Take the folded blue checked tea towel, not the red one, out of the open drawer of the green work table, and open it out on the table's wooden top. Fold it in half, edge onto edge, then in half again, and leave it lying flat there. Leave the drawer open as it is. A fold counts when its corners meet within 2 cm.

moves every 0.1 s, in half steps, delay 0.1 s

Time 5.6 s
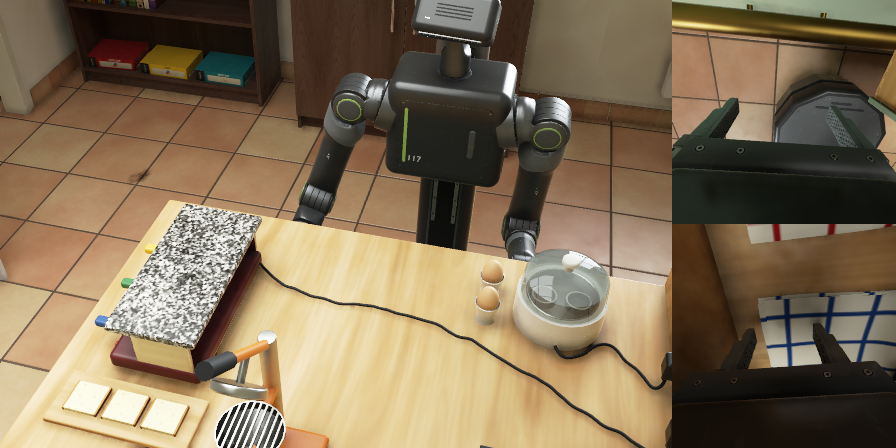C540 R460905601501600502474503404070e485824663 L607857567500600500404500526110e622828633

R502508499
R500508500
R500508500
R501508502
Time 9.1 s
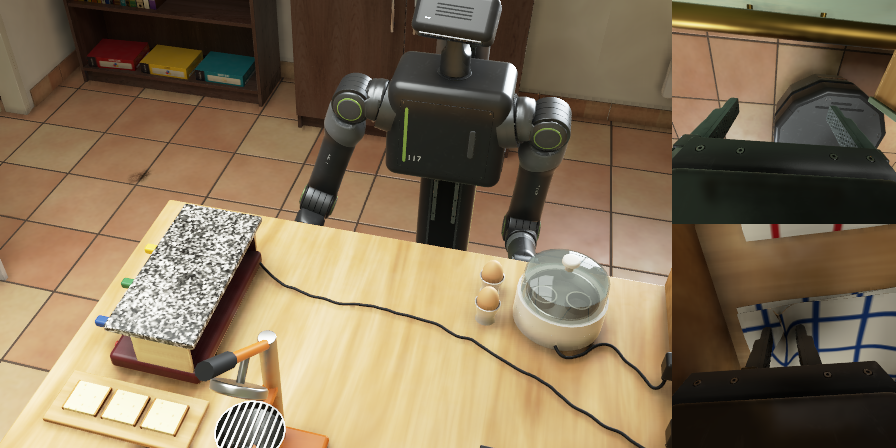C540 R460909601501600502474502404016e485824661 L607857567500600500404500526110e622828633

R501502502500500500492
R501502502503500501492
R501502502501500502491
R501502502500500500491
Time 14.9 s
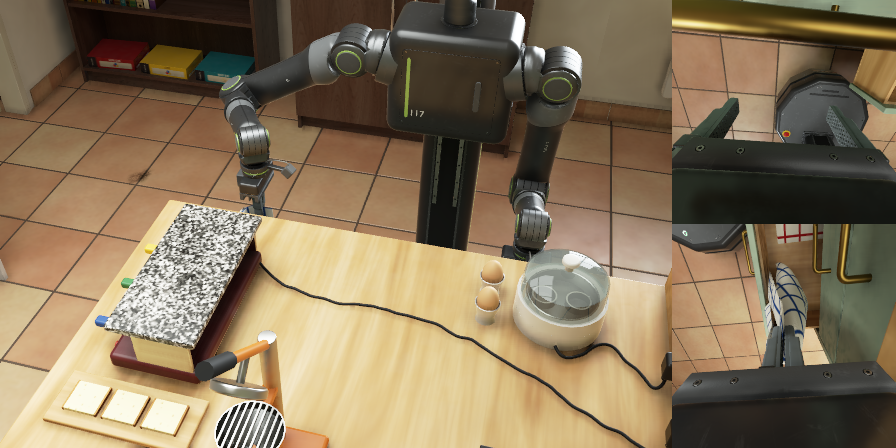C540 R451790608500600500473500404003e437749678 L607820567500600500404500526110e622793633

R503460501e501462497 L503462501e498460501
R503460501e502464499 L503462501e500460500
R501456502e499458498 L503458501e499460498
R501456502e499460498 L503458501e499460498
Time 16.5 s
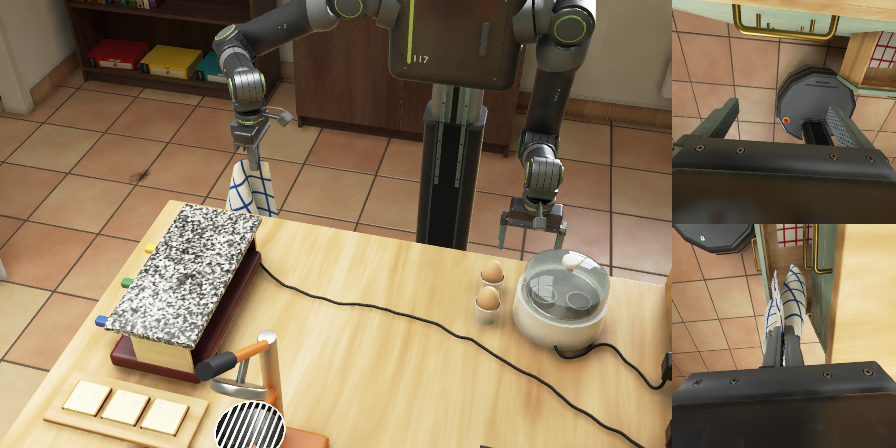C540 R451755608500600500473500404003e437714678 L607785567500600500404500526110e622757633

R503456501e499458498 L503458501e499460498
R503458503e500460500 L503460501e497460499
R503460503e502462499 L503460501e497460499
R503458501e499460498 L501458502e497460499
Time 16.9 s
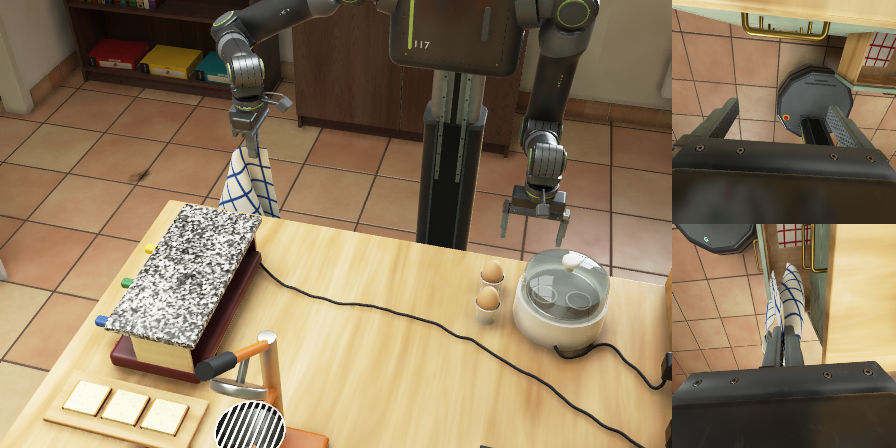C540 R451746608500600500473500404003e437705678 L607776567500600500404500526110e622749633

R501458502e501462497 L503460501e497460499
R501458502e501462497 L503460501e499460498
R503458501e501462497 L503460501e499460498
R503460501e504464499 L503462501e498460501
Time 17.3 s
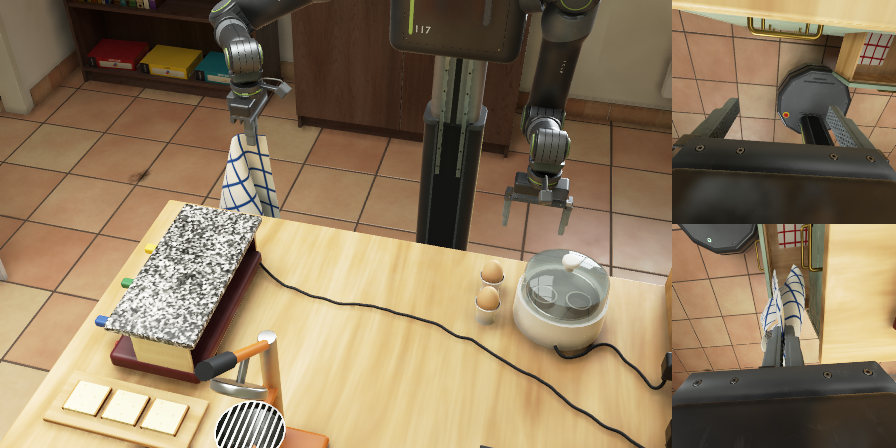C540 R451737608500600500473500404003e437696678 L607767567500600500404500526110e622740633

R503466501e506470500 L503468501e499458503
R503474503e508478499 L503474503e499464503
R503480503e504484499 L503480501e498476501
R503486501e501490497 L501488502e497488499
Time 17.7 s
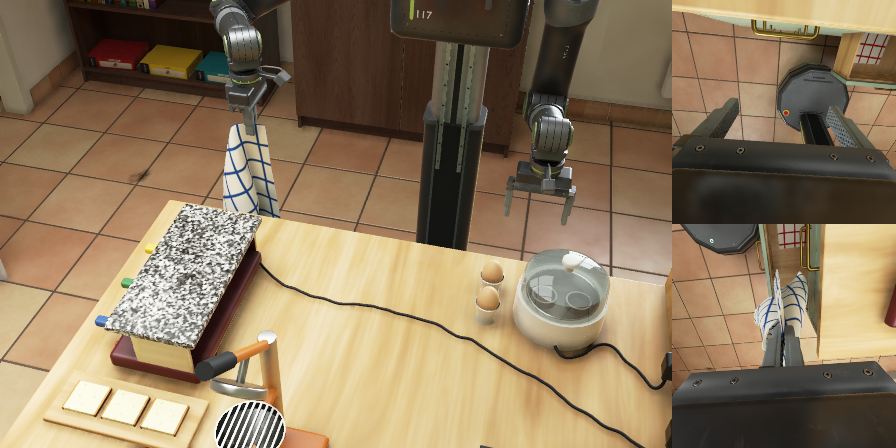C540 R451732608500600500473500404003e438690679 L607761567500600500404500526110e622732634

hold
L503498501
R503496501
hold
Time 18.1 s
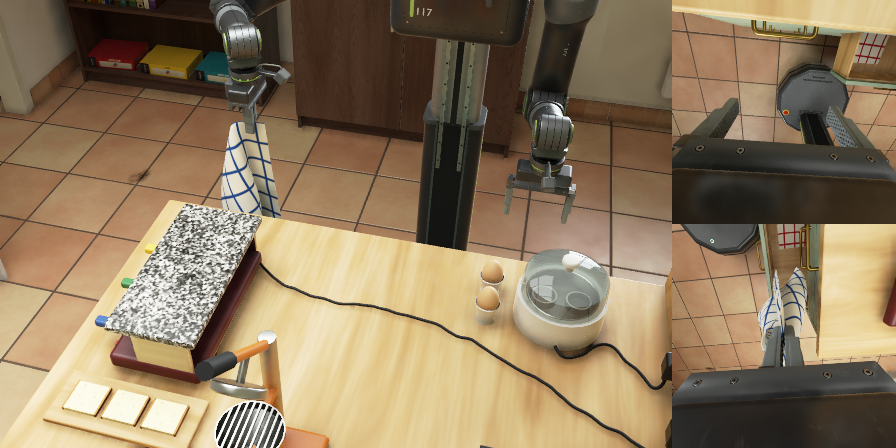C540 R451731608500600500473500404003e438690678 L607761567500600500404500526110e622732634

hold
hold
L503498501
hold
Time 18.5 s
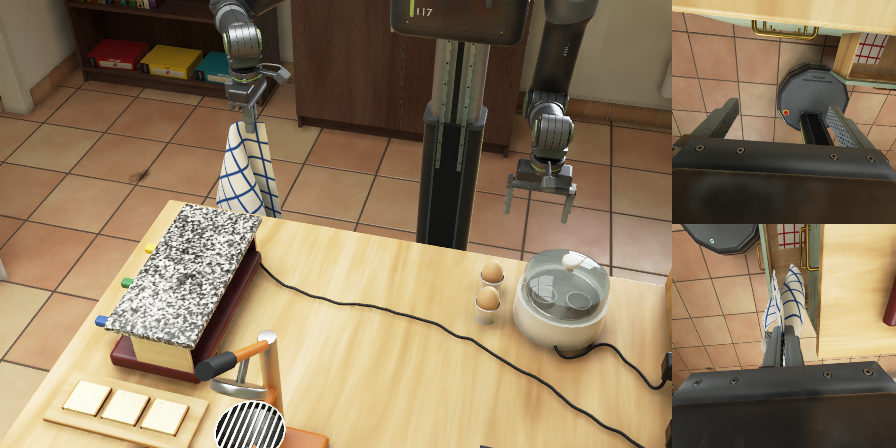C540 R451731608500600500473500404003e438690678 L607761567500600500404500526110e622732634

hold
hold
hold
hold
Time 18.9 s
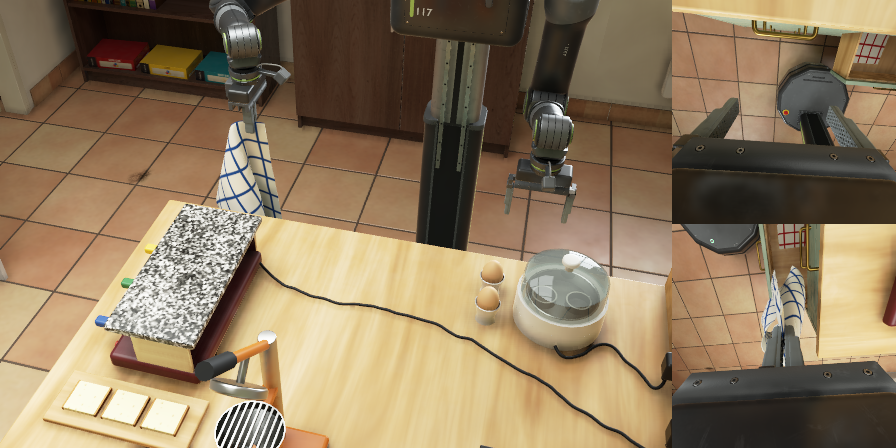C540 R451731608500600500473500404003e438690678 L607761567500600500404500526110e622732633

hold
hold
hold
hold
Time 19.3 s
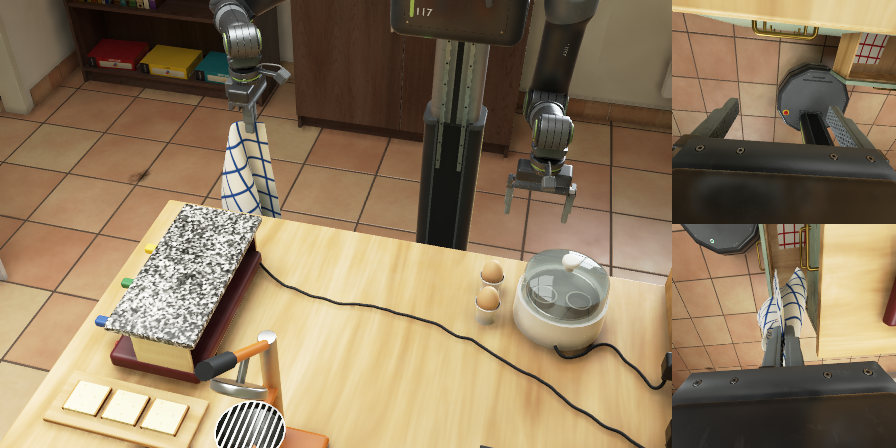C540 R451731608500600500473500404003e438690678 L607761567500600500404500526110e622732633

hold
hold
hold
R506490493494500500500 L506492498494500507500
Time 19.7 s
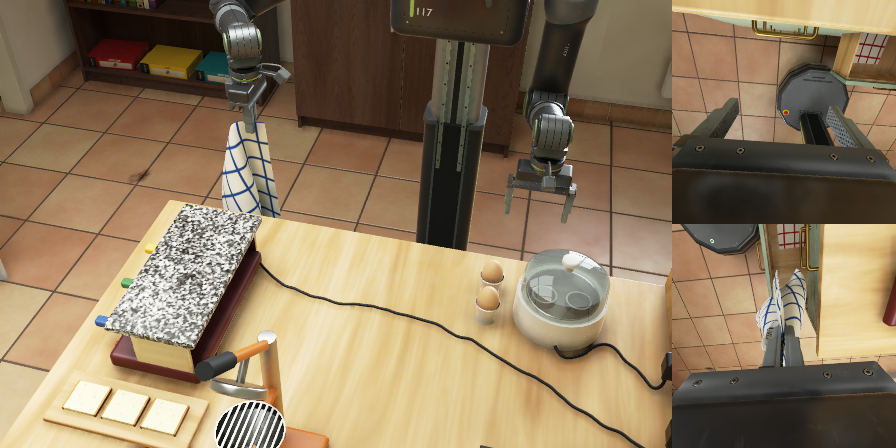C540 R451731608500600500473500404003e438690678 L607761567500600500404500526110e622732633

R508480482487500501500 L510482492487500511500
R513466467479500502500 L516468485483500511500
R516456453470500501500 L519458477480500508500
R516450444466500501500 L520452475479500502500
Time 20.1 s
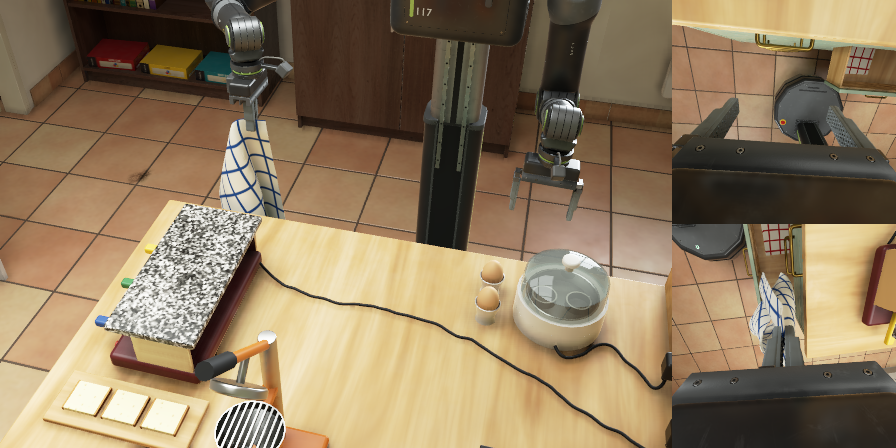C540 R453725600499599485473485405003e435684678 L609754563493599488404497527110e631731633

R516448444466500501500 L520450475482498498500
R514456454472500500500 L517458478484498502500
R512466465477500503500 L515468483484500509500
R510470472479500502500 L514472486483500511500
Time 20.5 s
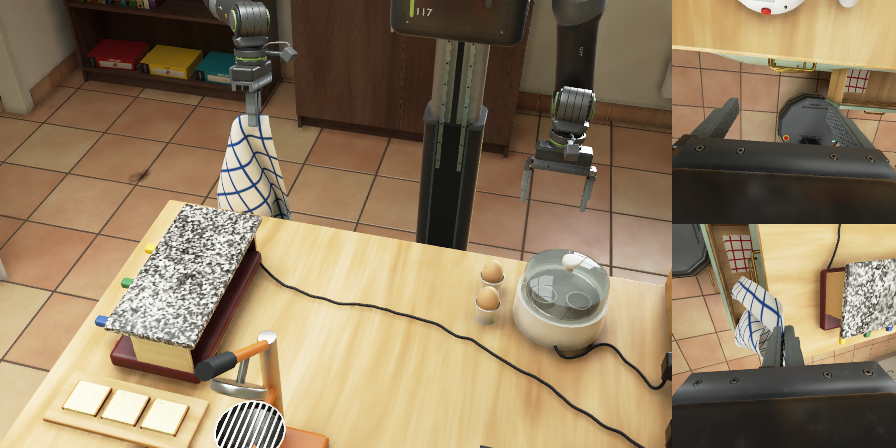C540 R455716590498593464473465410003e432679677 L613745558491596475404498526110e640730630

R511470474481500501500 L513474489483500511500
R510472472481500501500 L513474489483500511500
R510472470481500501500 L512472487484500513500
R510470470481500501500 L512472487484500513500
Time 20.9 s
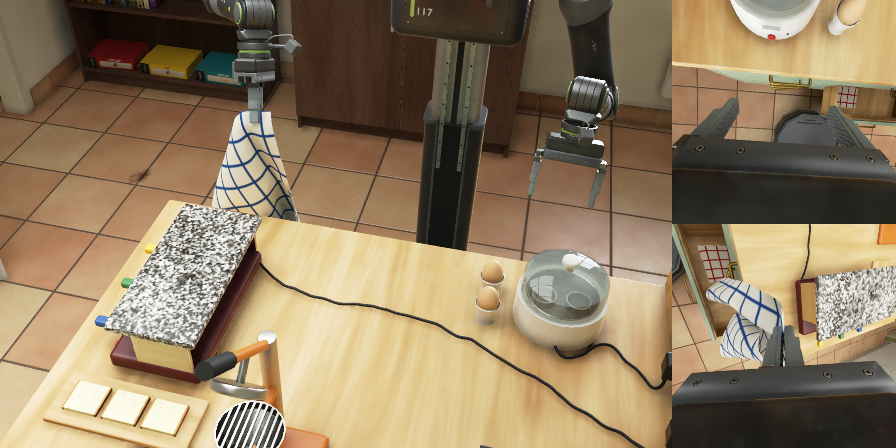C540 R457710583498588452474453416003e431677676 L615739555483591463404493527110e654726631

R510470472481500501500 L512474487484498513500
R511470474483500500500 L513474489485498510500
R511470474483500500500 L510472487483500511500
R510470472481500501500 L508472488484500513500
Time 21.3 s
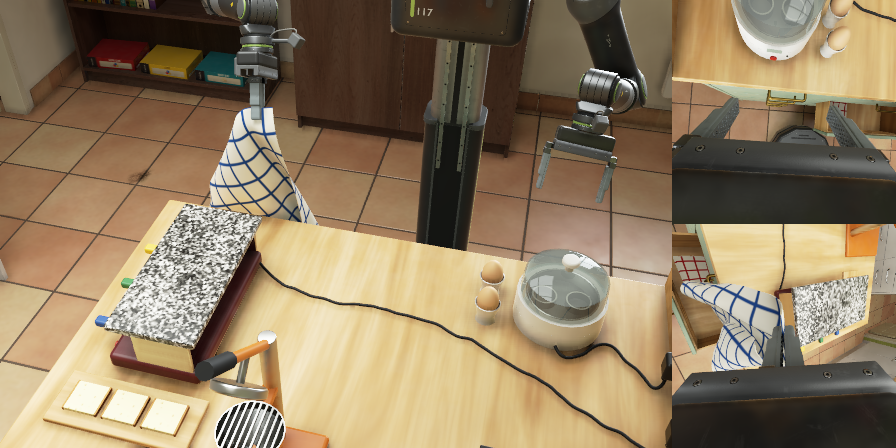C540 R459703577498580441474442423003e431678673 L617733552476584452404488527110e667720632

R512466470481500501500 L507472486484500515494
R520452458477502501500 L499466481483500517500
R532436444475504501500 L486462475482502520486
R539426437476504499500 L474462472486504519500
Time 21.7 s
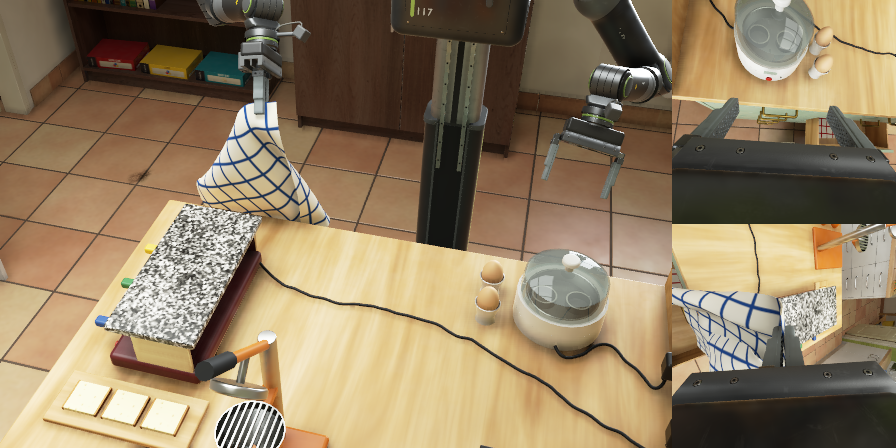C540 R463693567496569428473430434003e433686664 L616726548466574442407480530106e678713632

R543422435478506498500 L462464470490506517481
R543420435478508498500 L456464470491508516500
R544420437478508498500 L457464472493508516492
R547418440478506500500 L458464476493508516500
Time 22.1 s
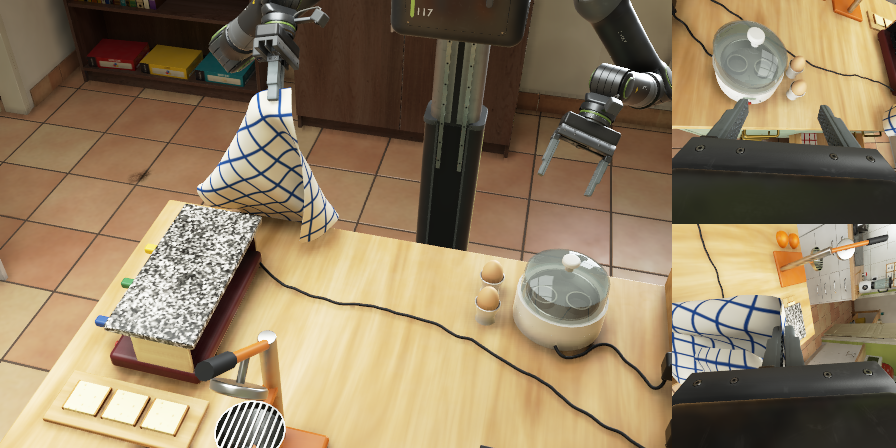C540 R473676552494557418469421448003e445700634 L607718541454565440411471536079e675715624

R547418440478506500500 L458464476491508516491
R545420439478508498500 L456464477489508522500
R543422440477508496500 L454464475487508527494
R538432444480510493500 L447468474484512526500
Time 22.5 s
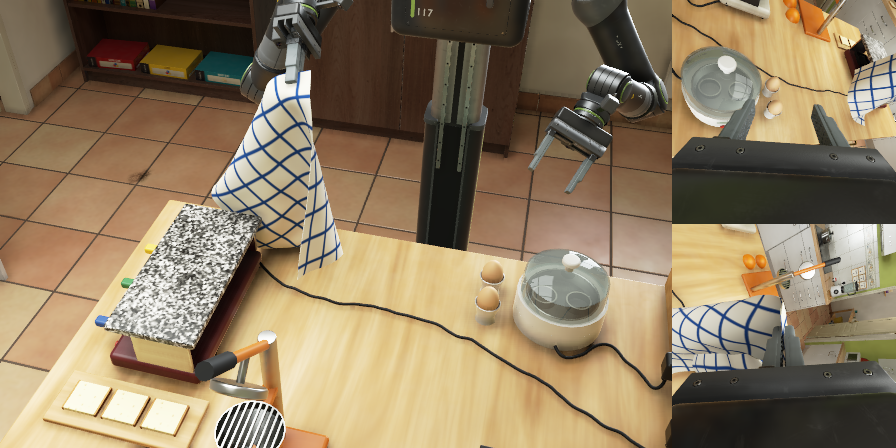C540 R483659538491543410465414463003e467702605 L597711534441552438419460544064e668719618

R531444449482514488500 L436478474480516519496
R524460452486516482500 L421486475478520511500
R519472456489518477500 L409494476477524507496
R515476457488520475500 L403498474475526503500
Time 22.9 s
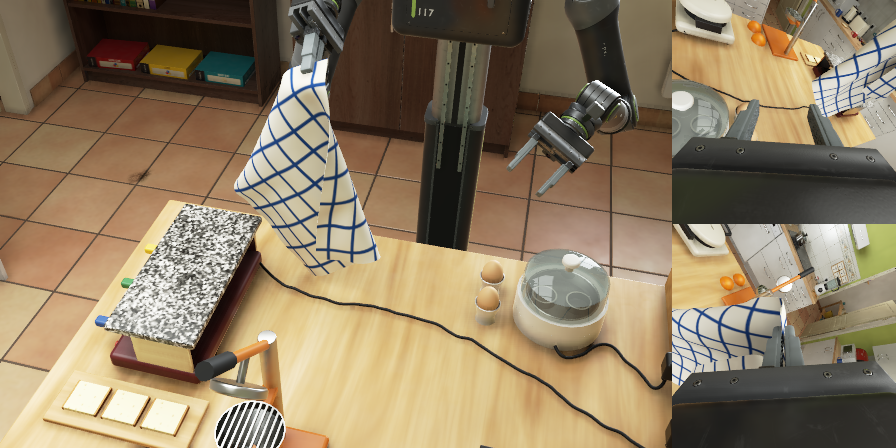C540 R489650527485536408450417476003e487700592 L580708528427536442432461561056e649728615

R515478457488520475500 L406498475475526503497
R518478458490520474500 L409498476475526503500
R520478458490520474500 L409498476477526501496
R520478458488518475500 L409498476477528501500
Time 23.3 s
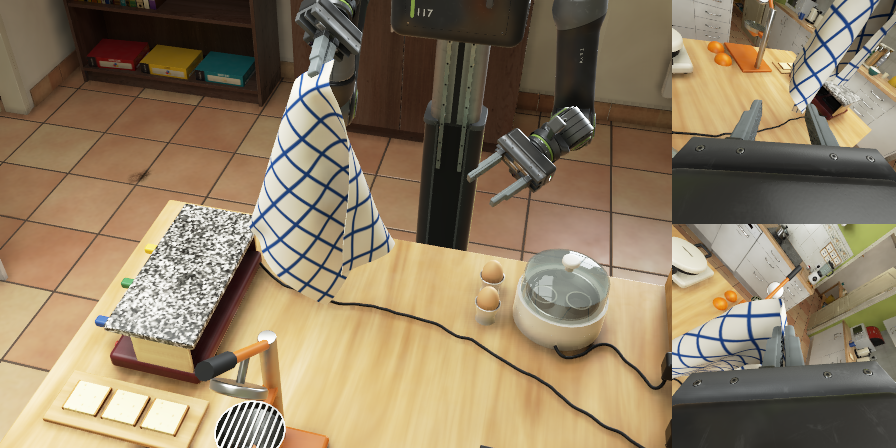C540 R493645516477532408432427491003e501697586 L559708521416524452446473580049e627730609

R518478458488518475500 L409500476475528503496
R518478458490520474500 L409500476475526503500
R518478458490520474500 L409500478477526501496
R519480460490518476500 L414500478477524501500
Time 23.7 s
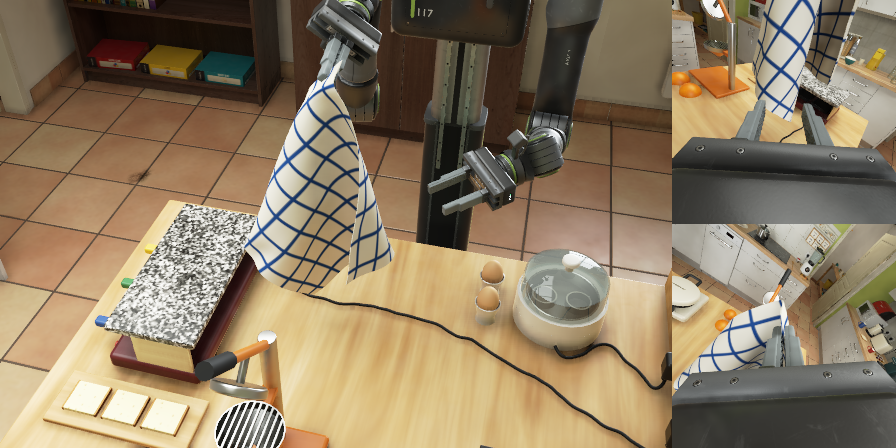C540 R497641506470530410419442508003e511692581 L539708515407515467465488593041e612727598

R516480465491516478500 L423502479479522502500
R512484476491512484500 L443502486484518502500
R507490486494508490500 L465500493489512500500
R505494496498504494500 L484498498
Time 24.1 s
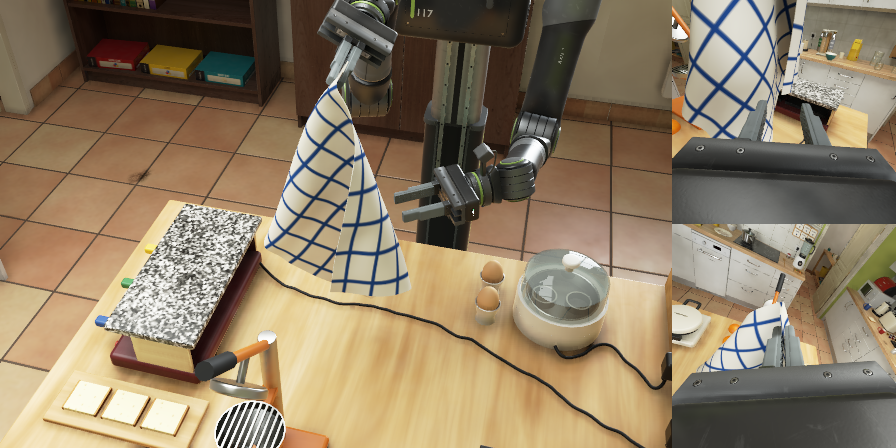C540 R499638499465530411413454518003e515688579 L525708511403510478478500598041e605723590

hold
L501500504
hold
hold
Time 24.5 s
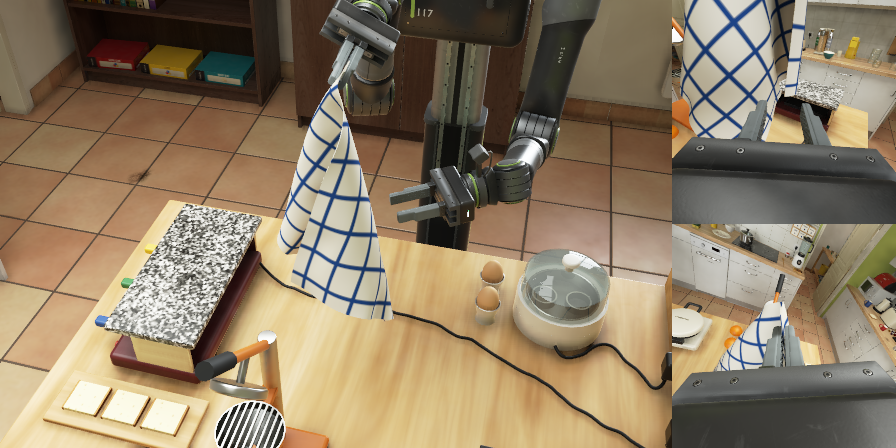C540 R500638499465530411413454519003e515687578 L524708511403510478478500598041e604722589

hold
hold
R500498504499500498500 L501498504
hold
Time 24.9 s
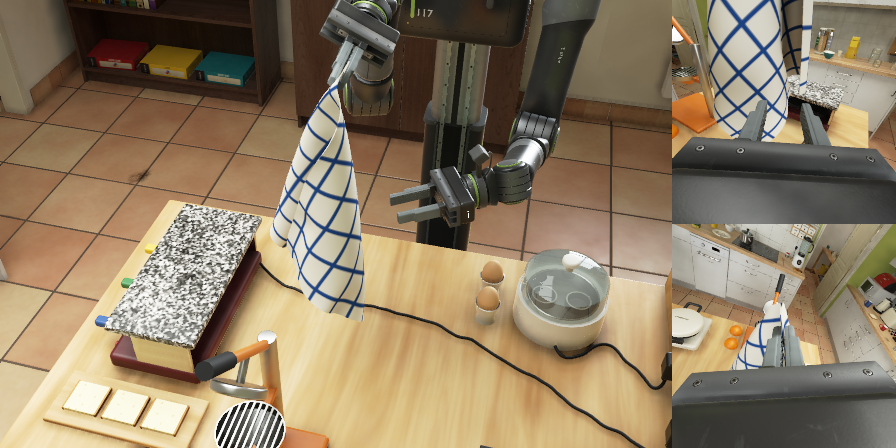C540 R499638499465530411413455519003e515687578 L525708511403510478478500598041e605722589

hold
R500498504 L500498504
hold
hold
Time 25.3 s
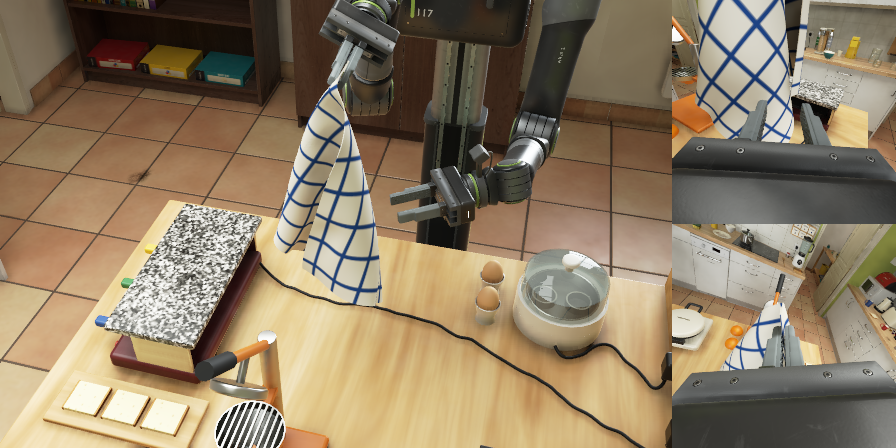C540 R499638499465530411413455519003e515687578 L525708511403510478478500598041e605722589

hold
hold
hold
hold
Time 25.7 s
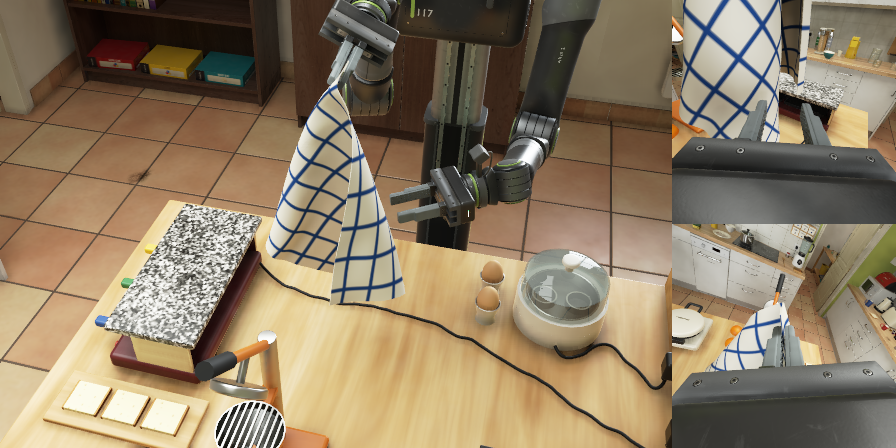C540 R499638499465530411413455519003e515687578 L525708511403510478478500598041e605722589

hold
hold
hold
hold
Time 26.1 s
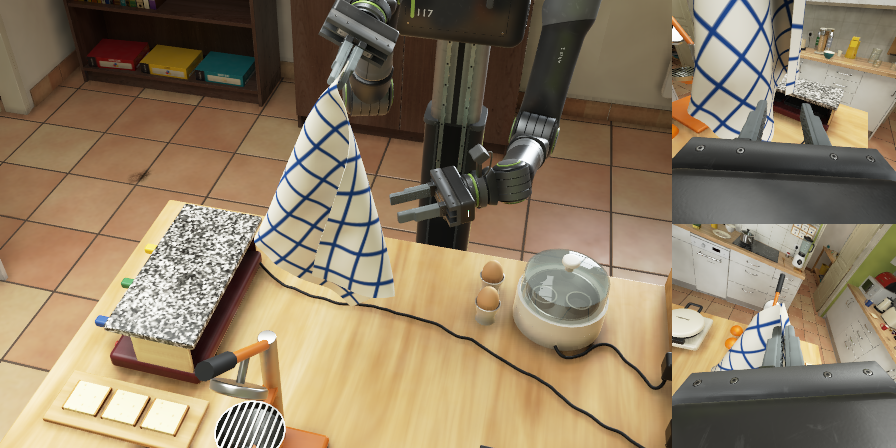C540 R499638499465530411413455519003e515687578 L525708511403510478478500598041e605722589

hold
hold
hold
hold
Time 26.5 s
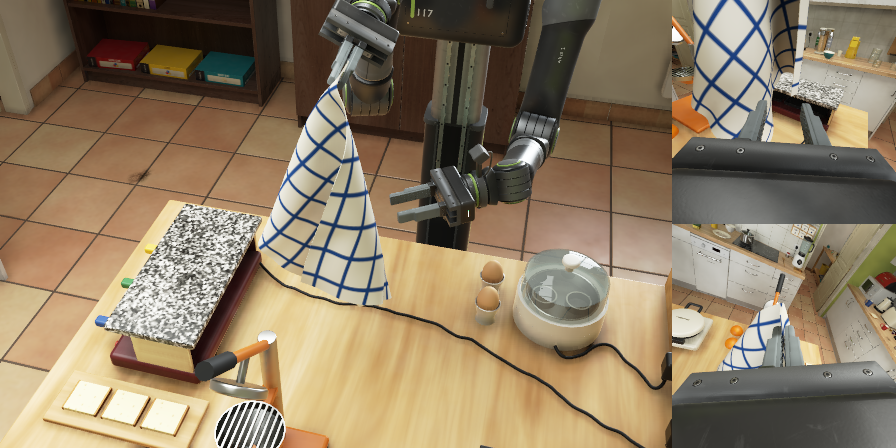C540 R499638499465530411413455519003e515687578 L525708511403510478478500598041e605722589

hold
hold
hold
hold
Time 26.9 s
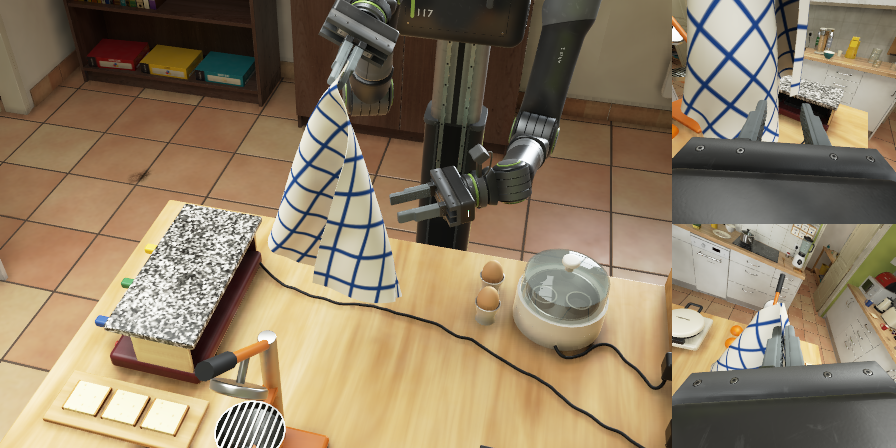C540 R499638499465530411413455519003e515687578 L525708511403510478478500598041e605722589

hold
hold
hold
hold
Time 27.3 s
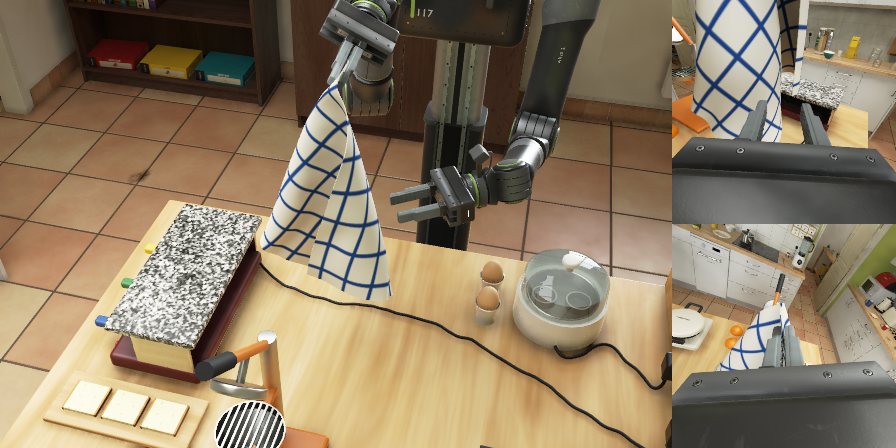C540 R499638499465530411413455519003e515687578 L525708511403510478478500598041e605722589

hold
hold
hold
hold
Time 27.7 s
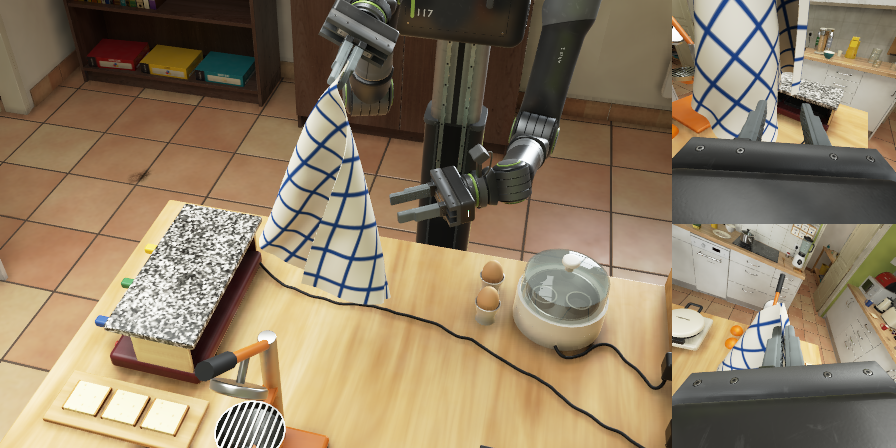C540 R499638499465530411413455519003e515687578 L525708511403510478478500598041e605722589

hold
hold
hold
hold
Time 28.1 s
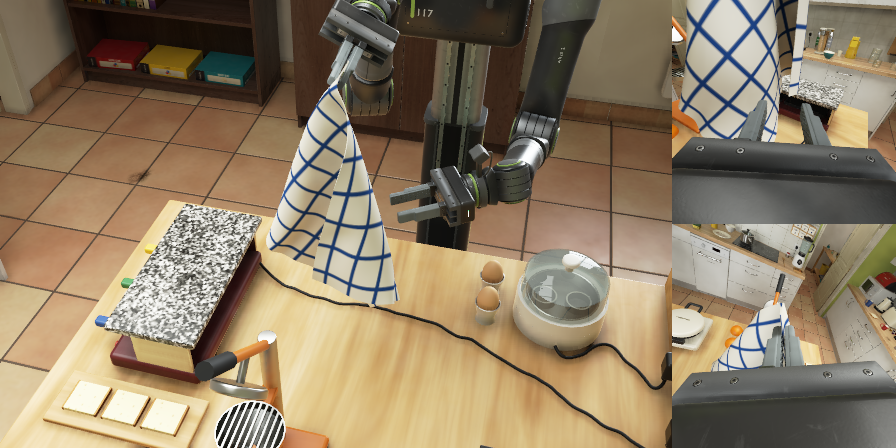C540 R499638499465530411413455519003e515687578 L525708511403510478478500598041e605722589

hold
hold
hold
hold
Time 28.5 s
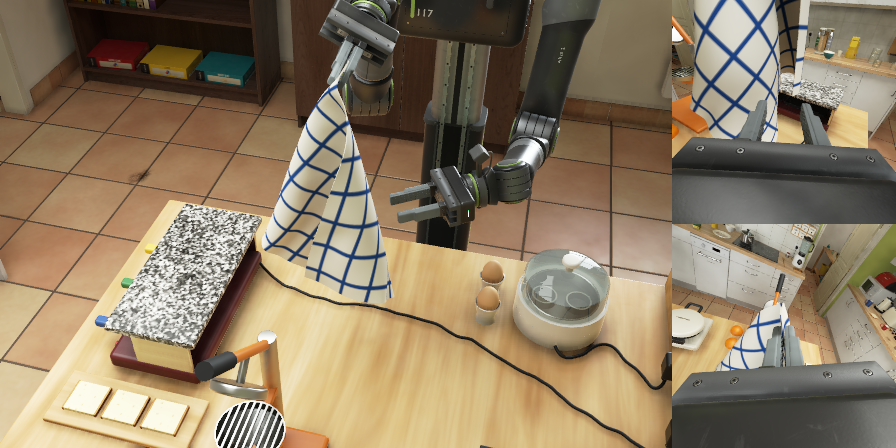C540 R499638499465530411413455519003e515687578 L525708511403510478478500598041e605722589

hold
hold
hold
hold
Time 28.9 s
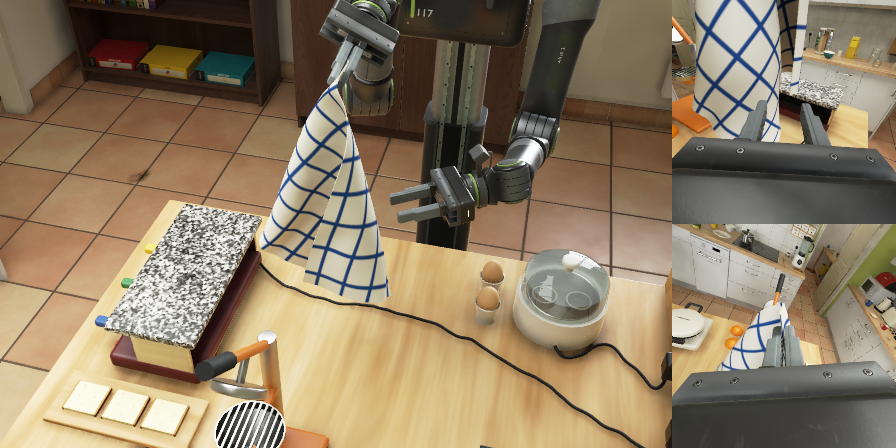C540 R499638499465530411413455519003e515687578 L525708511403510478478500598041e605722589

hold
hold
hold
hold
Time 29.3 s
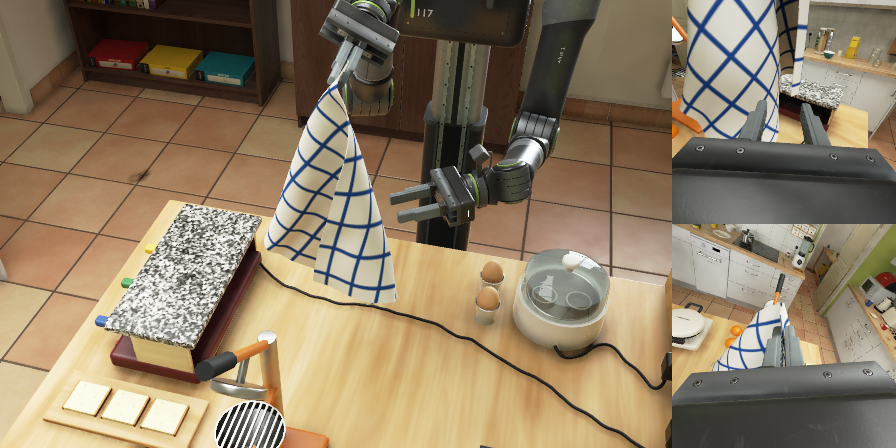C540 R499638499465530411413455519003e515687578 L525708511403510478478500598041e605722589

hold
hold
hold
hold
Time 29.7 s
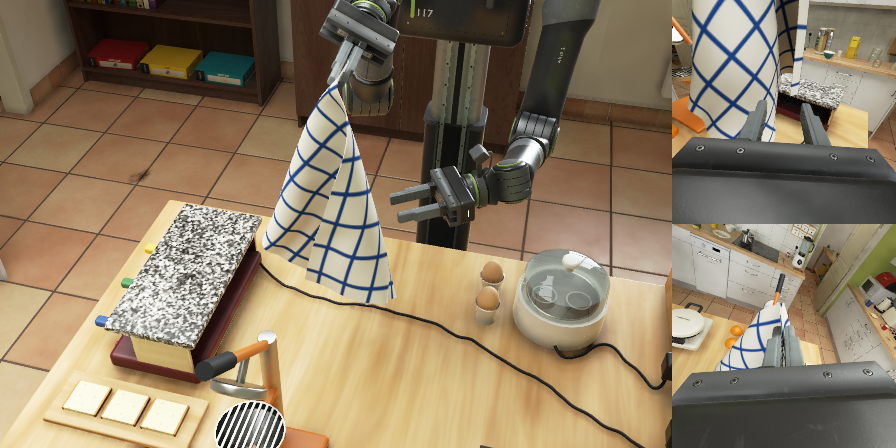C540 R499638499465530411413455519003e515687578 L525708511403510478478500598041e605722589

hold
hold
hold
hold
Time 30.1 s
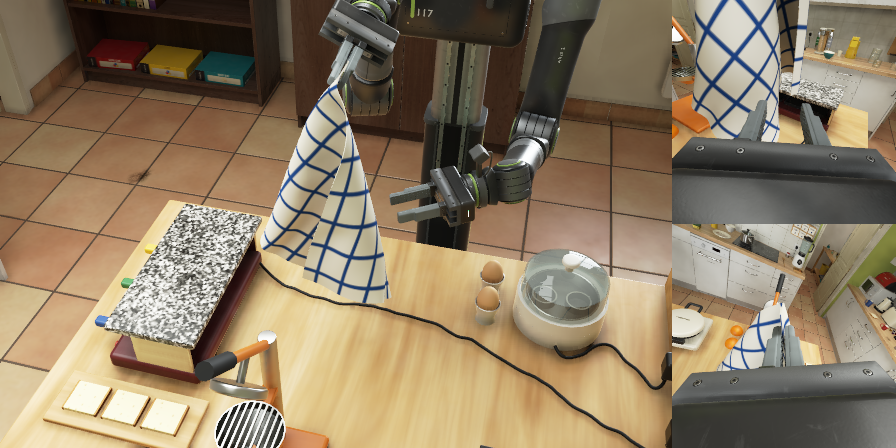C540 R499638499465530411413455519003e515687578 L525708511403510478478500598041e605722589

hold
hold
hold
hold
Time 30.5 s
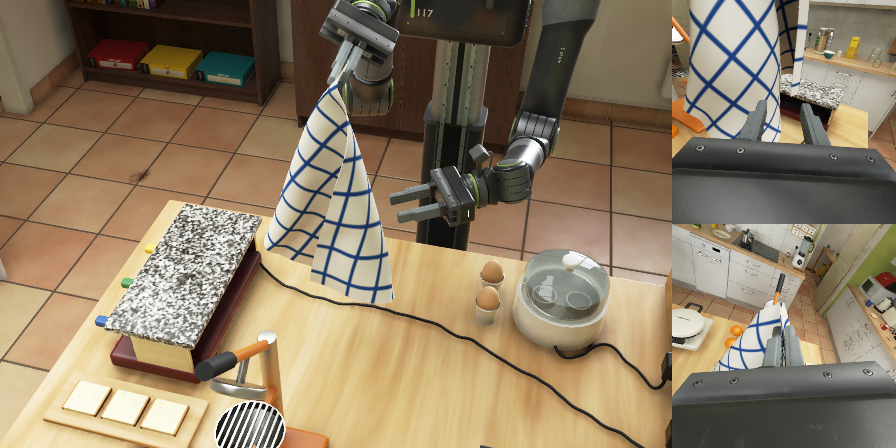C540 R499638499465530411413455519003e515687578 L525708511403510478478500598041e605722589

hold
hold
hold
hold
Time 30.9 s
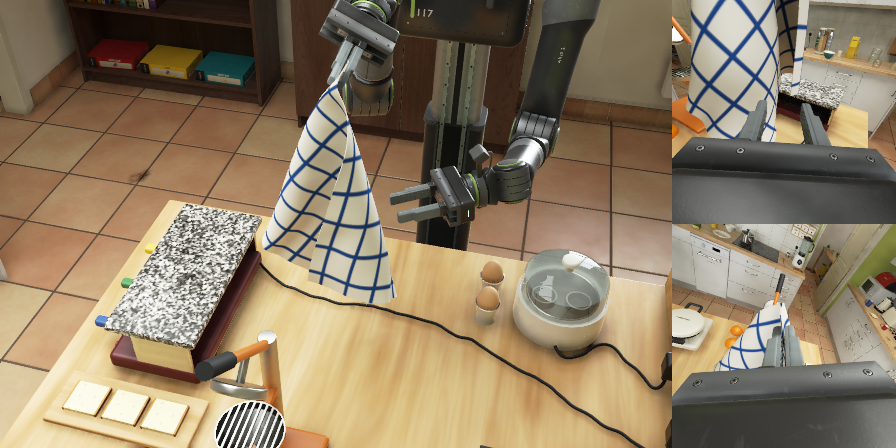C540 R499638499465530411413455519003e515687578 L525708511403510478478500598041e605722589

hold
hold
hold
hold
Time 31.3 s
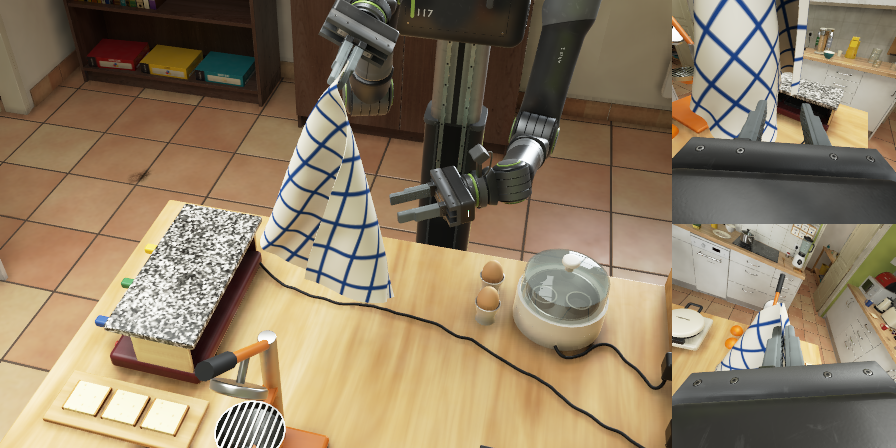C540 R499638499465530411413455519003e515687578 L525708511403510478478500598041e605722589

hold
hold
hold
hold
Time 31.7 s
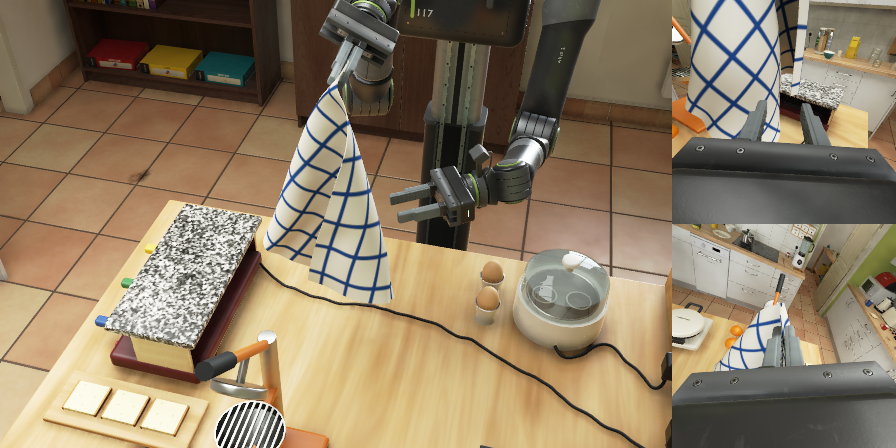C540 R499638499465530411413455519003e515687578 L525708511403510478478500598041e605722589

hold
hold
hold
hold
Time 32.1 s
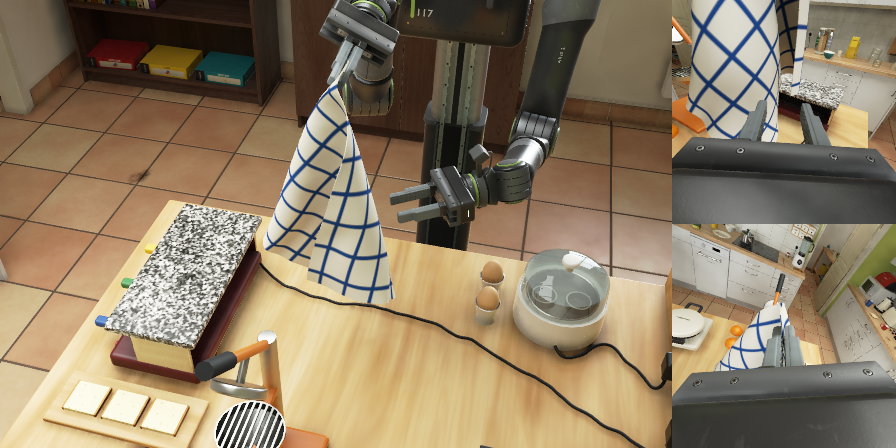C540 R499638499465530411413455519003e515687578 L525708511403510478478500598041e605722589

hold
hold
hold
L484498504500502500500
L468498506500504500500
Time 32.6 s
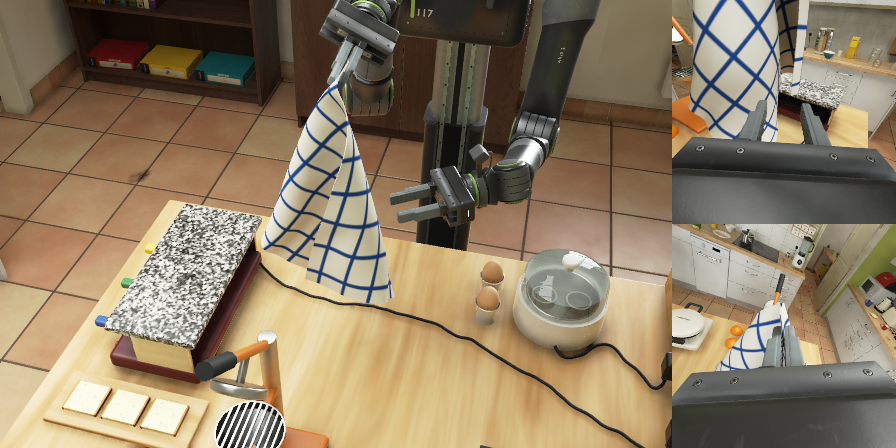C540 R500638499465530411413455519003e515687578 L523708512403510479479500598041e604722589

L456498509498504501500
L448496510498504501500
L445498509500506500500
L445498509500506500500
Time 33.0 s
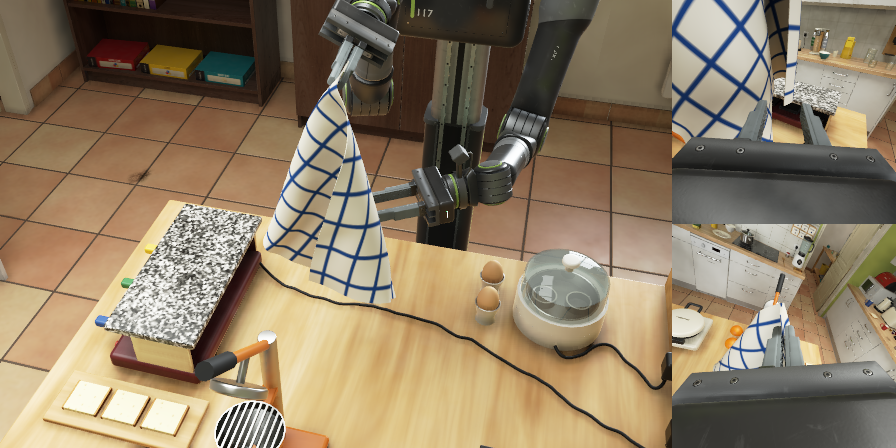C540 R499638499465530411413455519003e515687578 L512708513402510483483500598041e596719588

L449498507500504500500
L455498505500504500500
L463500504
L468500500
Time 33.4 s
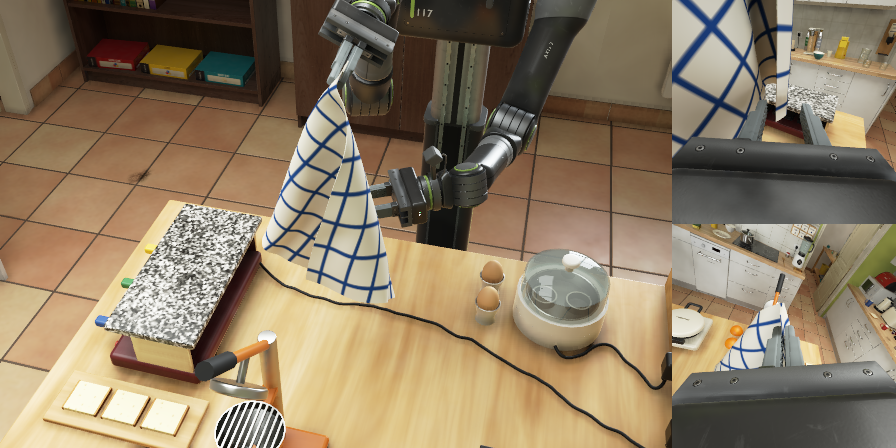C540 R499638499465530411413455519003e515687578 L502709513401509486486500599041e590716586

L471502498
L471500498
L476500499
L483500500
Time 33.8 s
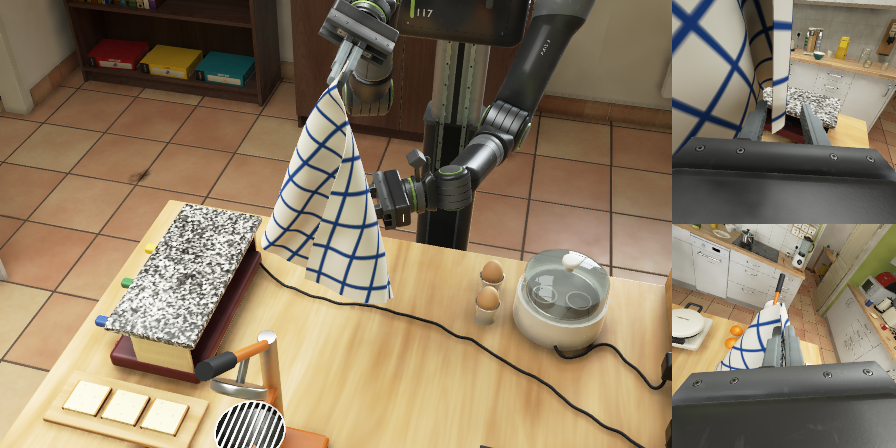C540 R499638499465530411413455519003e515687578 L496709512401509486485500599041e586713584

L492500501
L499498503
hold
hold
hold
